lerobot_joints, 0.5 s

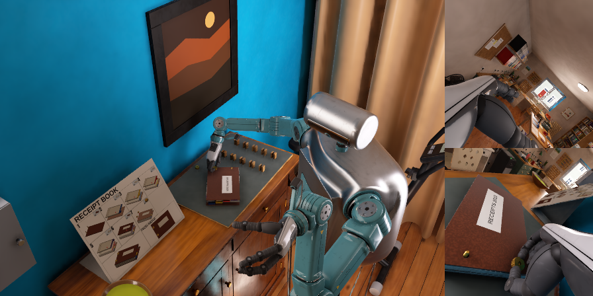R joints -3 60 12 69 96 -77 -78, 344 -556 42, -1 0 -100, 67 74 -1, 7, tips 18 31 107, 18 62 107, 7 44 69. L joints 65 32 1 128 -1 -105 102, 464 408 611, 99 -12 0, -12 -99 0, 96, tips 15 12 123, 21 -106 124, 4 -106 125. Torso joints 514. Base. Camera 621 1024 1339, -16 -79 -59, -97 22 -3
{"right_j1.pos": -2.7, "right_j2.pos": 60.4, "right_j3.pos": 12.5, "right_j4.pos": 68.8, "right_j5.pos": 95.5, "right_j6.pos": -76.8, "right_j7.pos": -78.0, "right_grip.pos": 7, "right_thumb_x.pos": 17.5, "right_thumb_y.pos": 30.7, "right_thumb_z.pos": 106.5, "right_index_x.pos": 17.9, "right_index_y.pos": 61.5, "right_index_z.pos": 107.2, "right_middle_x.pos": 6.6, "right_middle_y.pos": 44.0, "right_middle_z.pos": 68.8, "left_j1.pos": 64.6, "left_j2.pos": 31.6, "left_j3.pos": 1.4, "left_j4.pos": 128.0, "left_j5.pos": -1.0, "left_j6.pos": -105.3, "left_j7.pos": 102.1, "left_grip.pos": 100, "left_thumb_x.pos": 15.1, "left_thumb_y.pos": 12.0, "left_thumb_z.pos": 123.1, "left_index_x.pos": 21.2, "left_index_y.pos": -105.6, "left_index_z.pos": 124.2, "left_middle_x.pos": 4.1, "left_middle_y.pos": -106.2, "left_middle_z.pos": 125.3, "t1.pos": 514.4, "forward.pos": 0.0, "left.pos": 0.0, "turn_left.pos": 0.0}

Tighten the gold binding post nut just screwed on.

{"right_j1.pos": -26.0, "right_j2.pos": 51.1, "right_j3.pos": 29.2, "right_j4.pos": 99.4, "right_j5.pos": 57.2, "right_j6.pos": -55.2, "right_j7.pos": -2.4, "right_grip.pos": 0, "right_thumb_x.pos": 18.3, "right_thumb_y.pos": 38.0, "right_thumb_z.pos": 103.5, "right_index_x.pos": 19.2, "right_index_y.pos": 54.5, "right_index_z.pos": 104.4, "right_middle_x.pos": 6.7, "right_middle_y.pos": 44.1, "right_middle_z.pos": 63.1, "left_j1.pos": 64.6, "left_j2.pos": 31.7, "left_j3.pos": 1.4, "left_j4.pos": 128.0, "left_j5.pos": -1.0, "left_j6.pos": -105.3, "left_j7.pos": 102.2, "left_grip.pos": 100, "left_thumb_x.pos": 15.1, "left_thumb_y.pos": 11.9, "left_thumb_z.pos": 123.1, "left_index_x.pos": 21.2, "left_index_y.pos": -105.6, "left_index_z.pos": 124.3, "left_middle_x.pos": 4.1, "left_middle_y.pos": -106.1, "left_middle_z.pos": 125.3, "t1.pos": 514.6, "forward.pos": 0.1, "left.pos": 0.0, "turn_left.pos": 0.0}
